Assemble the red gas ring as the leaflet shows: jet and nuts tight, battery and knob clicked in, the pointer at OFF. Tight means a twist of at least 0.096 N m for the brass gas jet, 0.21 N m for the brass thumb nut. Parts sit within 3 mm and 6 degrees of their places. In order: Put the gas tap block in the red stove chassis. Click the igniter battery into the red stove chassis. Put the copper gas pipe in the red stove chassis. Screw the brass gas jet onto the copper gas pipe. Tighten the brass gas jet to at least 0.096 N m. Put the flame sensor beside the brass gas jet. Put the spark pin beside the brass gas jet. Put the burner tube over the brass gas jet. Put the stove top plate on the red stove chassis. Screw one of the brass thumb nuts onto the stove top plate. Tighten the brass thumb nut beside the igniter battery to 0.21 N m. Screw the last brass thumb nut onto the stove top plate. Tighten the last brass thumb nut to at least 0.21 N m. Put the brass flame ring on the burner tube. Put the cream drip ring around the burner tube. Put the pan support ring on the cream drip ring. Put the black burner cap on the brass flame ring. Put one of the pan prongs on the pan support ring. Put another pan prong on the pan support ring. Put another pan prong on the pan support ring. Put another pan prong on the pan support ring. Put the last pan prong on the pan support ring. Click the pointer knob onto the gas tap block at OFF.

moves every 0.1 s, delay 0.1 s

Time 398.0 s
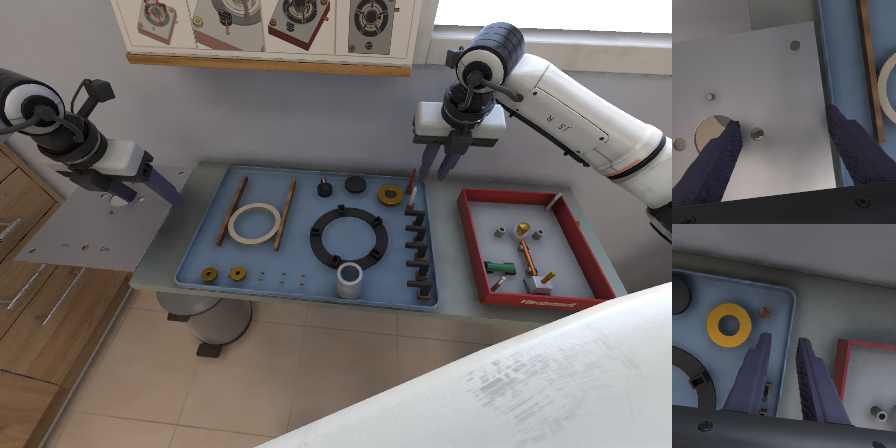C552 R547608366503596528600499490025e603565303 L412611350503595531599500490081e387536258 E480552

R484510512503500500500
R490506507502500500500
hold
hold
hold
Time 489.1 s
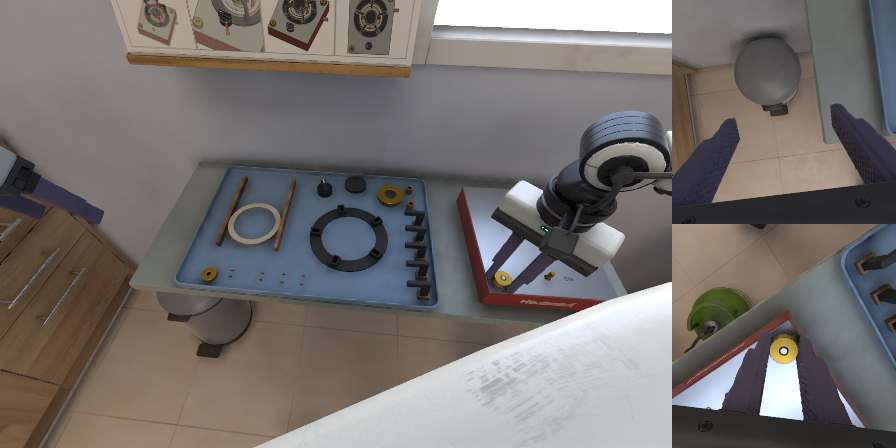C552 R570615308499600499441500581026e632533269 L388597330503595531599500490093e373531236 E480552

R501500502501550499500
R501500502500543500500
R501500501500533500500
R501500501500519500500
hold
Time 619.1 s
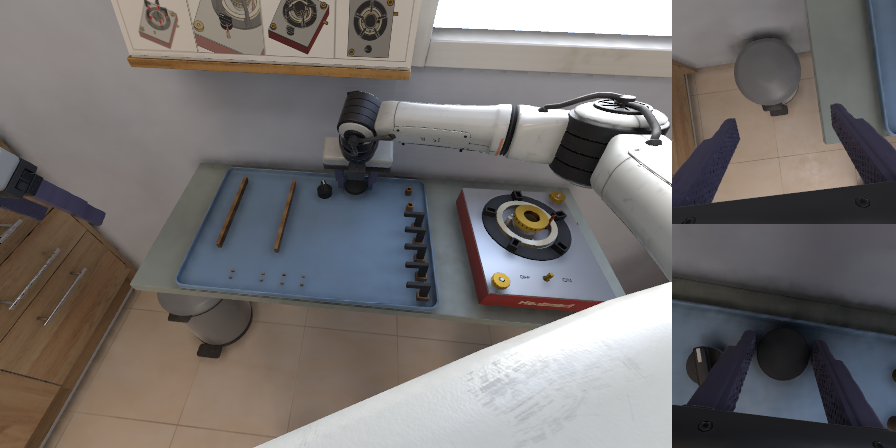C552 R512628379504591541600500491055e576554320 L388598330503595531599500490093e373531236 E480552

hold
R500499500500500500495
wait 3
R500500500500500500495
hold
hold
R500498499
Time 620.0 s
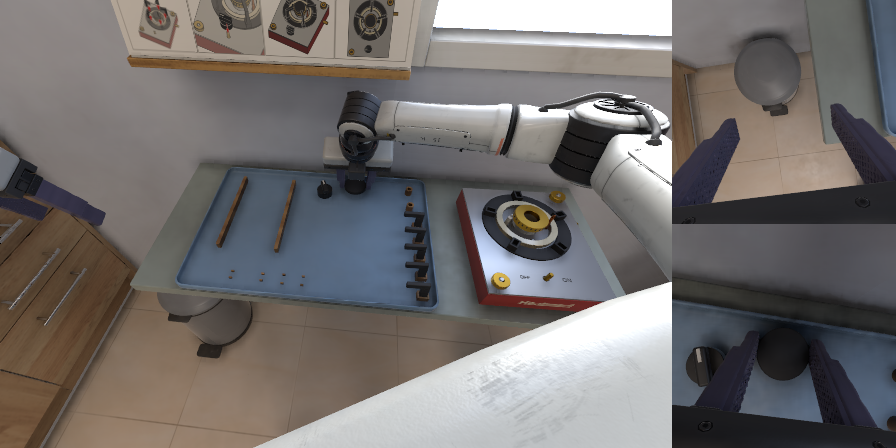C552 R512628379504591541600500491051e576554320 L388598330503595531599500490093e373531236 E480552

R500496499
R500494500
R500495500
R500495499
R501494497500501500500
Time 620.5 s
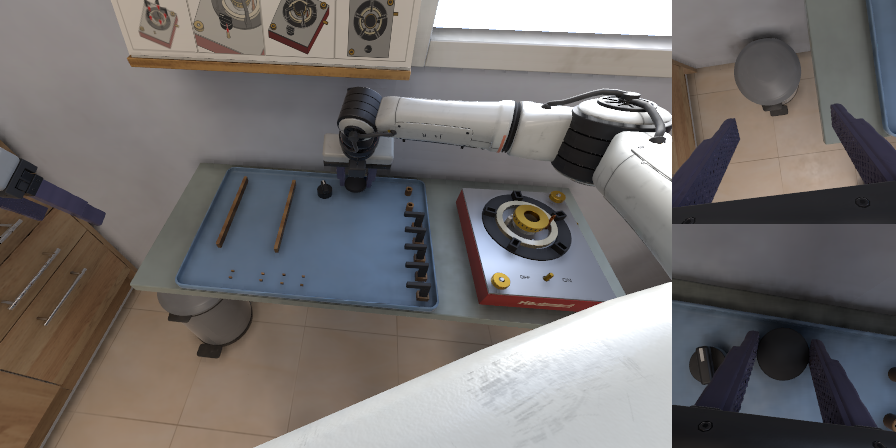C552 R512626379504591541600500491051e577554320 L388598330503595531599500490093e373531236 E480552

R505488492500503500500
R509483486500505500500
R510480483500507500500
R512480483500508500500
R516483484500511500500
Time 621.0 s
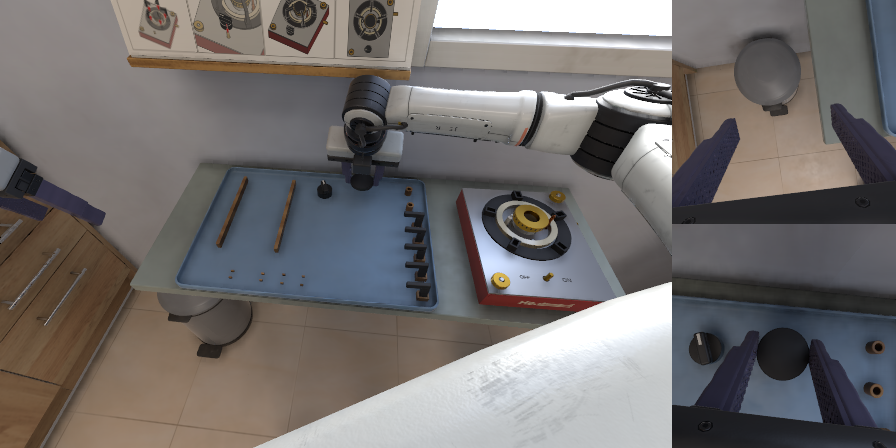C552 R516618373507591541598500482051e581551320 L388598330503595531599500490093e373531236 E480552

R522487485499515500500
R525488485499516499500
R526488485500516499500
R526488485500517500500
R526488484500517500500
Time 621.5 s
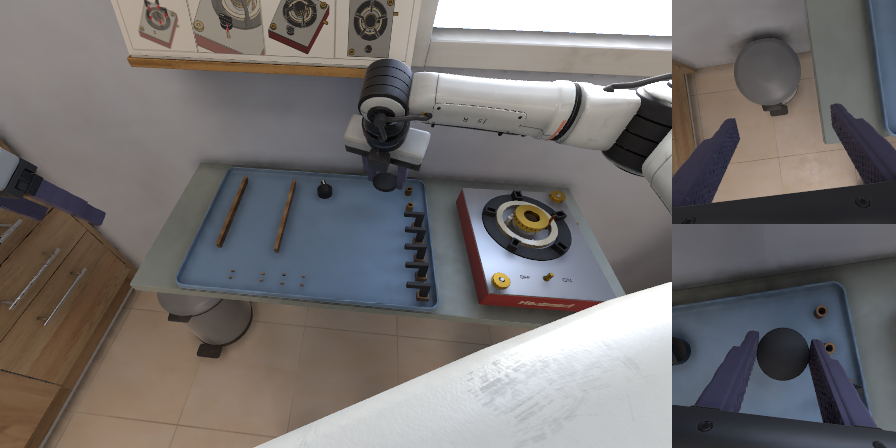C552 R530610363519591537588501453051e589548317 L388598330503595531599500490093e373531236 E480552

R526488484499516500500
R525488484499516500500
R525488484500517499500
R525489484500517499500
R527493487499516500500
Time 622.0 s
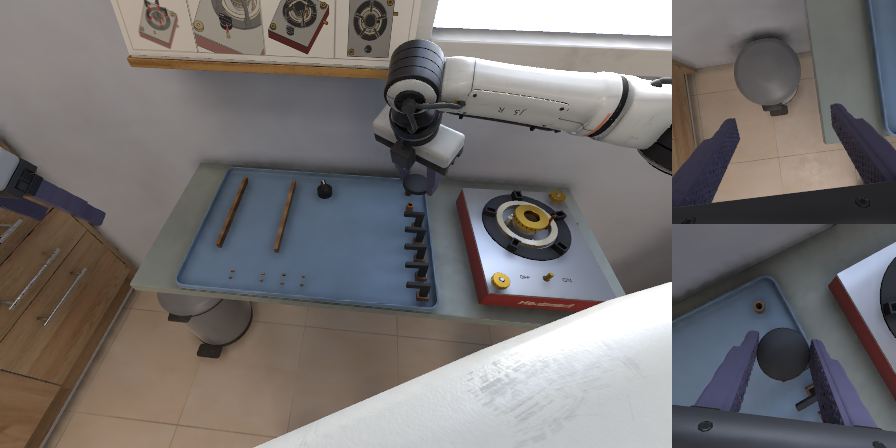C552 R542604355528591530571501430051e595546315 L388598330503595531599500490093e373531236 E480552

R529496490499516500500e515492492
R530498491500516500500e516488491
R529498491500516499500
R529499491500516499500
R530499491500516500500
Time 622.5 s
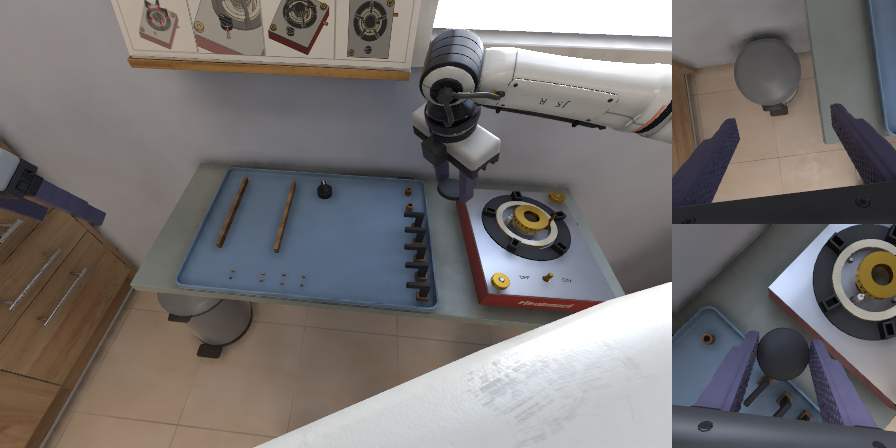C552 R558602350536591519547500412051e603542310 L388598330503595531599500490093e373531236 E480552

R530498491500515500500
R529498491500515500500
R529498491500516500500
R529498491499516499500
R529499491499516499500
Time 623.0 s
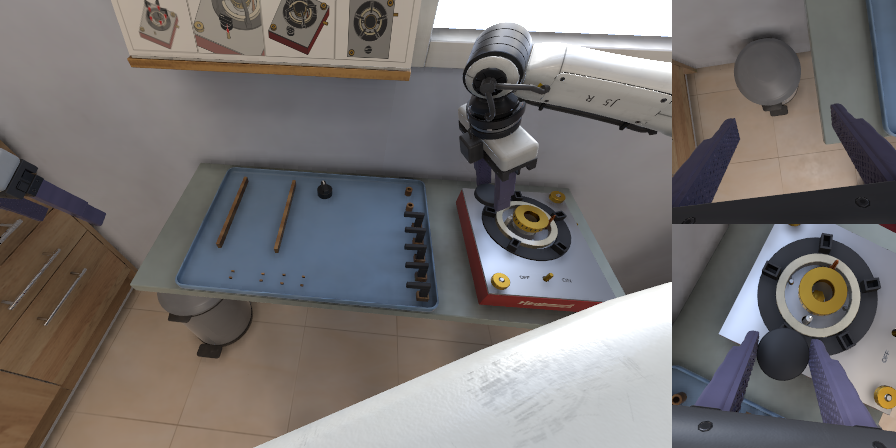C552 R576601344540591506515500401051e613541301 L388599330503595531599500490093e373531236 E480552

R528499491500515500500
R525501493500512500500
R523504495500509500500
R522506496500507499500
R520506496500506500500
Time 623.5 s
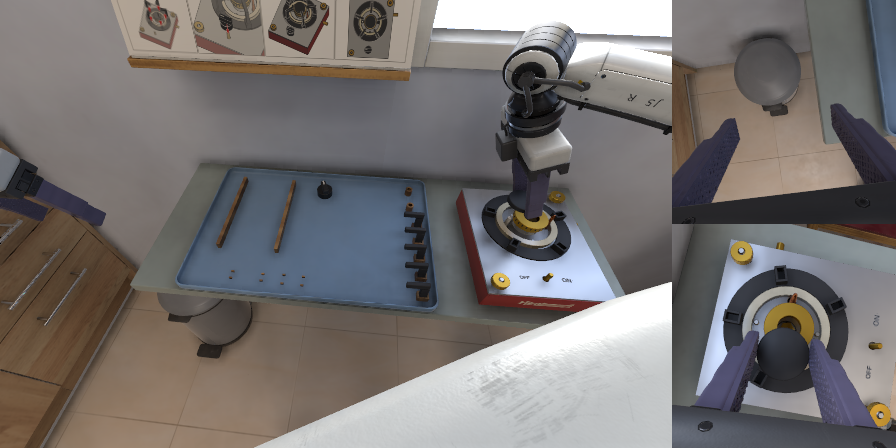C552 R589603341541591498495500400051e619540295 L388599330503595531599500490093e373531236 E480552

R514506497
R507506499501501500500
R503506499
R503505499
R502503500
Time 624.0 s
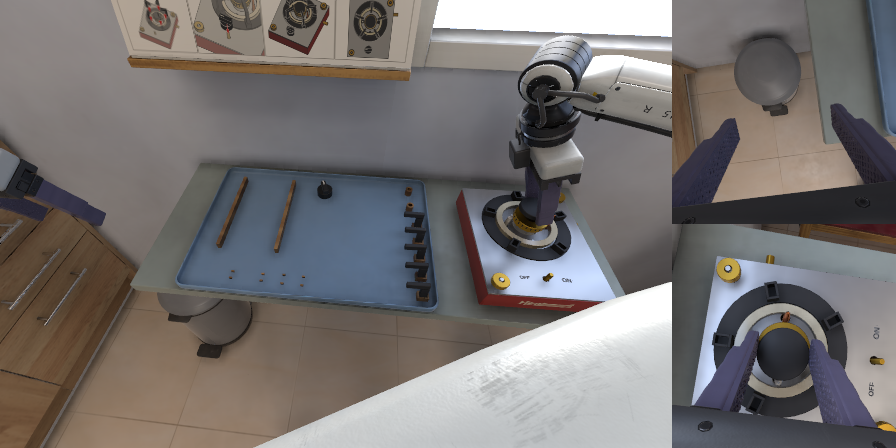C552 R594606340541591497491500400051e622540291 L388599330503595531599500490093e373531236 E480552

hold
hold
R500501499
R501502499
R502502499
R502502500
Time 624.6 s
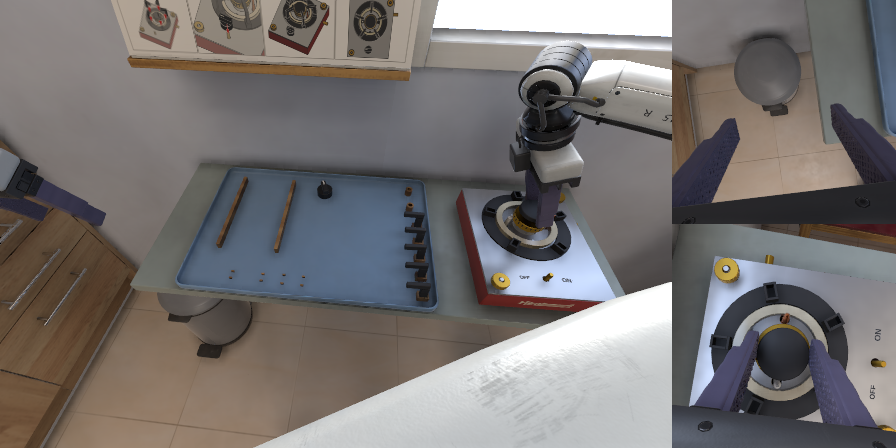C552 R595607339541591497491500400051e622540290 L388599330503595531599500490093e373531236 E480552

R501502500
R500502500
hold
R500501500
R500501500
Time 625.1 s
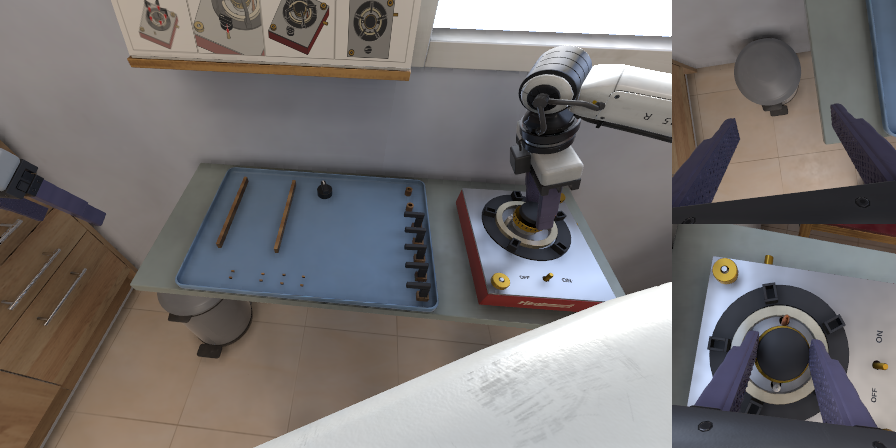C552 R595608339541591497491500400051e622540290 L388599330503595531599500490093e373531236 E480552

hold
hold
R500500500
R499501500
hold
R500501500
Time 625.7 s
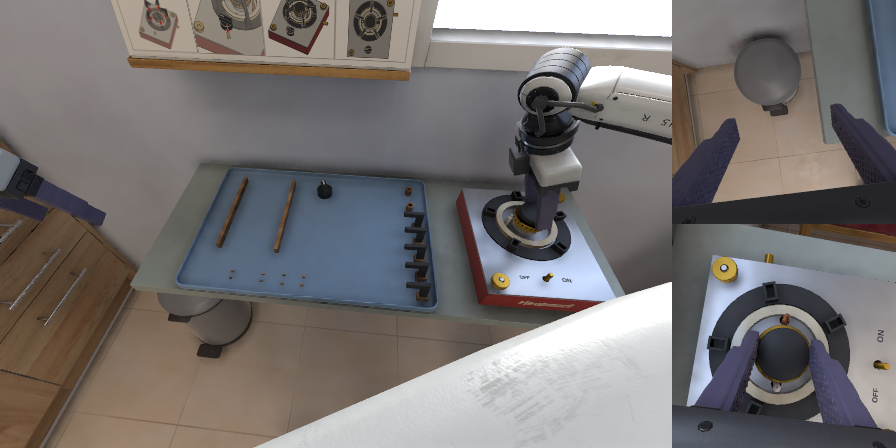C552 R595609339541591497491501400051e622540290 L388599330503595531599500490093e373531236 E480552

hold
R500501500
hold
R500502500
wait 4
R501502500
hold
R501501500
hold
hold
hold
R501500500
hold
hold
R500499500
hold
hold
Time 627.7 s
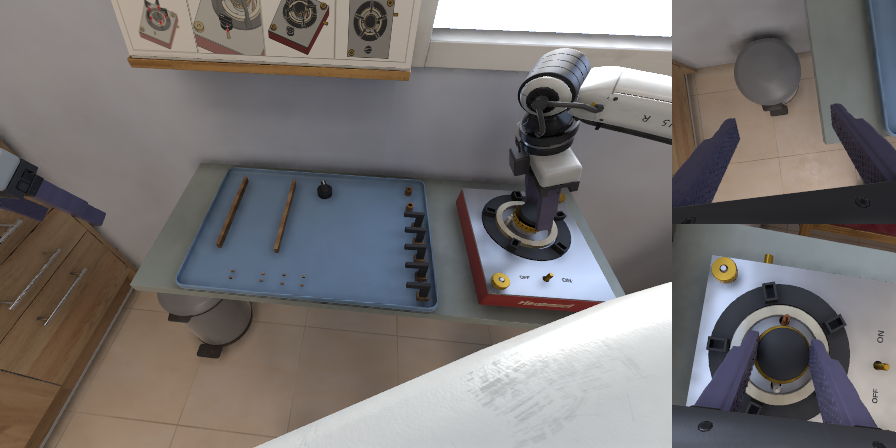C552 R595609339541591497491500400051e622540290 L388598330503595531599500490093e373531236 E480552

R500500500500500500514
R500500500500500500508
hold
hold
hold
hold
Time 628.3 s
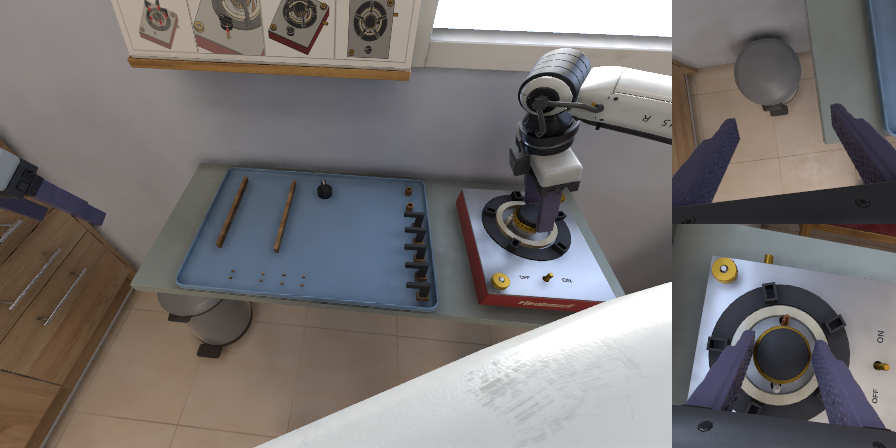C552 R595609339541591497491500400059e622540290 L388599330503595531599500490093e373531236 E480552

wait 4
R499498500
R498495501
R498494501
R496494500
R487490501500500504500
R479487502500500507500
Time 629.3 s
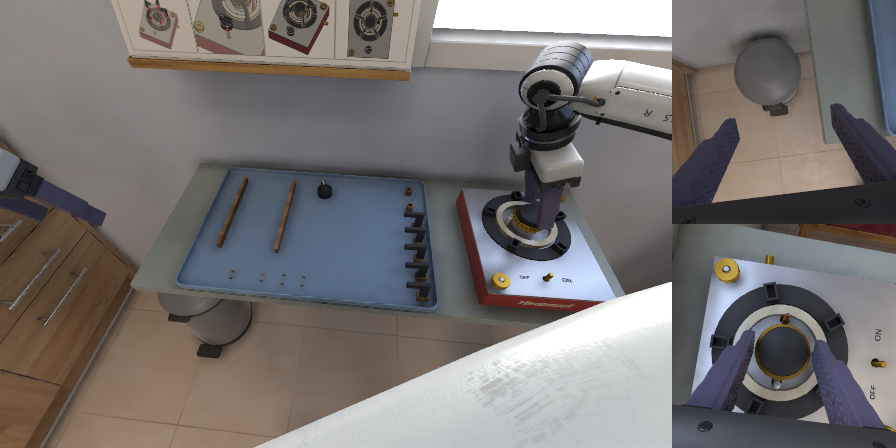C552 R593606340540592497491500400059e622540291 L388599330503595531599500490093e373531236 E480552

R485492501500500505500
R495498500
hold
hold
R485503499500500504495
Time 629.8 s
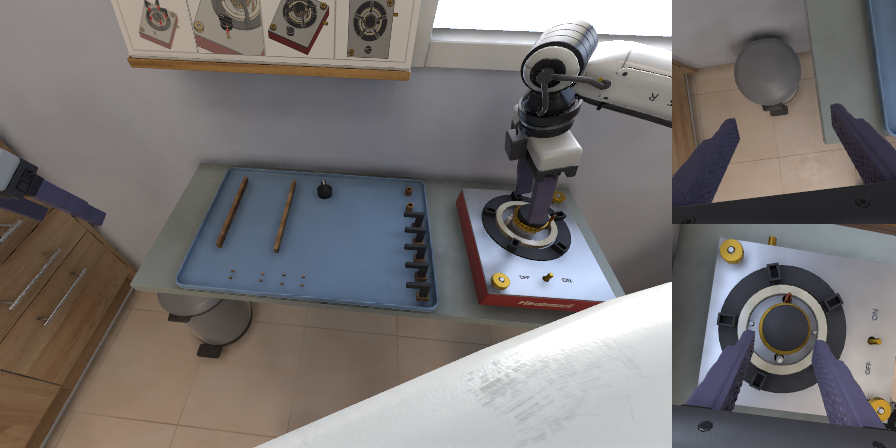C552 R588603340534594497491500400059e621540292 L388599330503595531599500490093e373531236 E480552

R470505498501500507500
R464506499501500508500
R464506499500500508500
R464506499500500508495
R464506498501500508500e493500509
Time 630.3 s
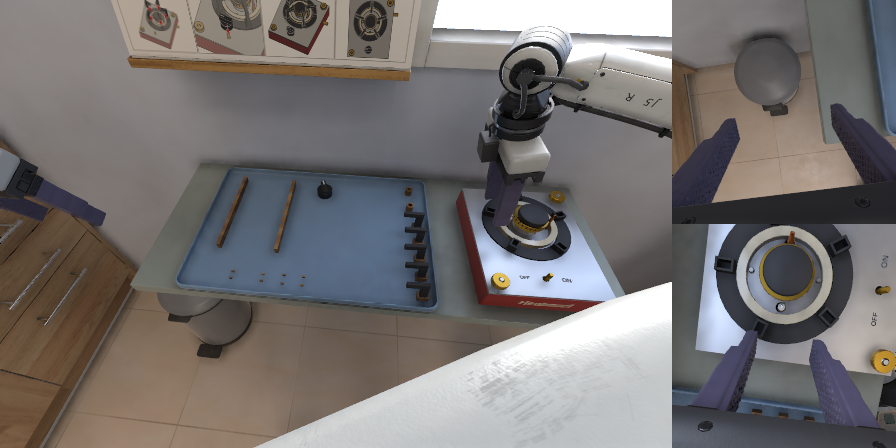C552 R570606339521598498491500400049e617542297 L388599330503595531599500490093e373531236 E480552

R464506498501500508495
R465505498501500508500
R470507498500500507495
R476510498500500506500
R479511499500500505495
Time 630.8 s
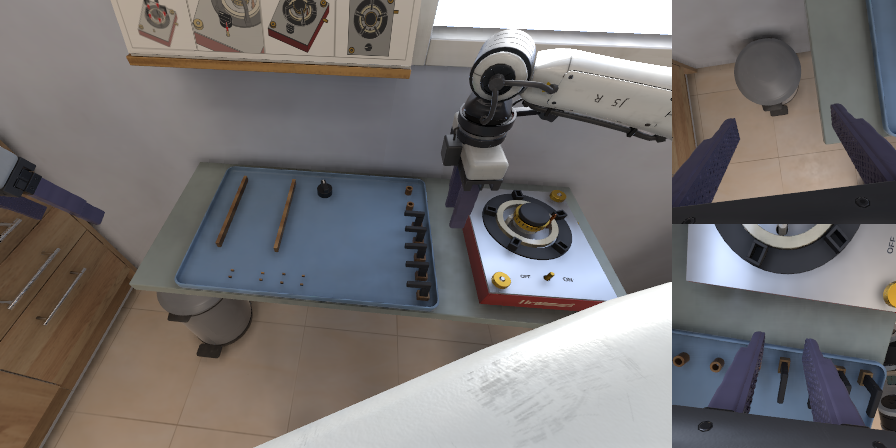C552 R554609338509600499491500400039e613542301 L388598330503595531599500490093e373531236 E480552

R480510500501500505500
R479510500501500505495
R480510499500500505500
R488506500500500503495
hold
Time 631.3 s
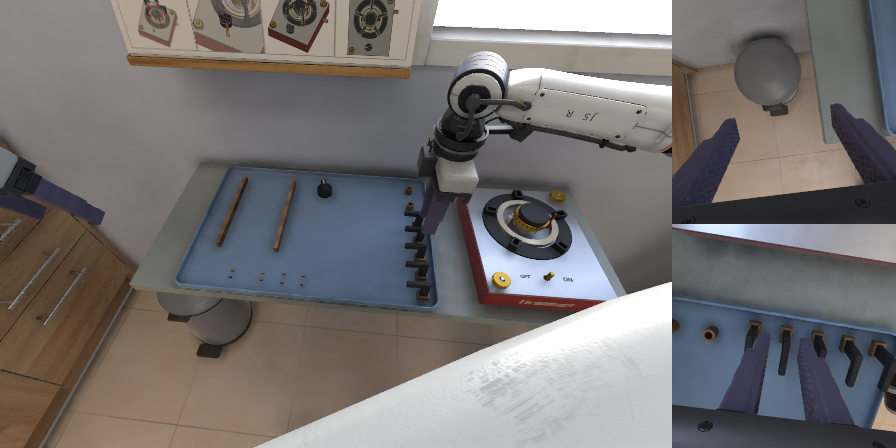C552 R543615338501600500491500400024e610545304 L388598330503595531599500490093e373531236 E480552

hold
hold
hold
R499502499
R498505498500501500503
R498506498
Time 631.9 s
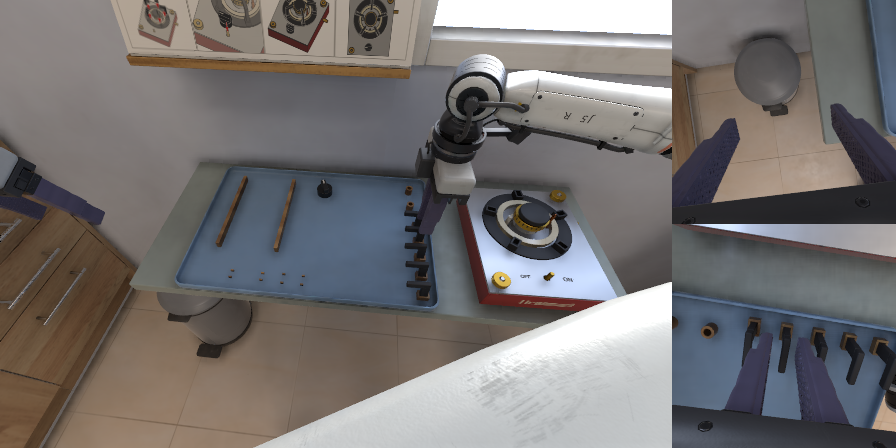C552 R543615338500600500491500400024e610545304 L388598330503595531599500490093e373531236 E480552

R499505499500501500500
R500506499
R500506499500500500495
R500506500
R500507500
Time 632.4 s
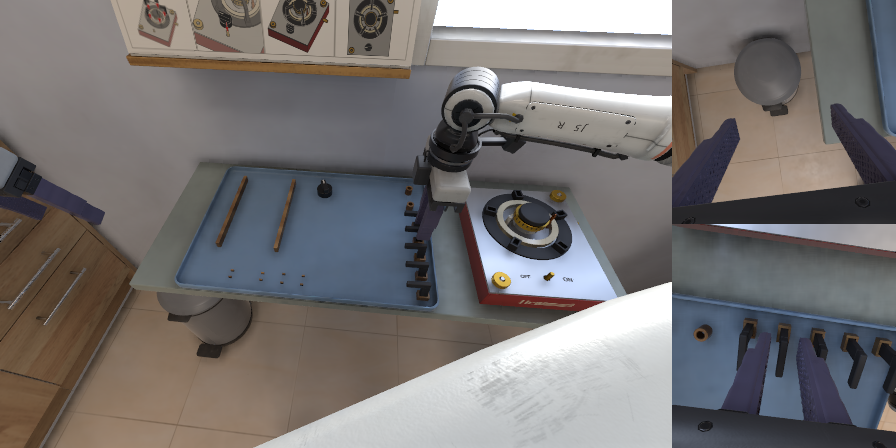C552 R542618337500600500490500401026e609547304 L388598330503595531599500490093e373531236 E480552

R500507500
R500506500
hold
hold
hold
